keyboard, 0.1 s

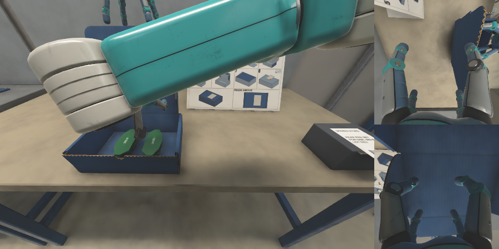R -102 116 323, -5 33 94, -72 -67 19, 90, tips 0 -52 122, 52 0 123, 0 52 123, -52 0 123. L -144 -31 450, 1 100 0, 69 -1 -72, 126, tips 0 73 123, 73 0 123, 0 -73 123, -73 0 123. Base. Head 0 36. Camera 1088, 0 59 81, 100 0 0

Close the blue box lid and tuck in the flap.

R> r2 w9 i2 e1 L> f12
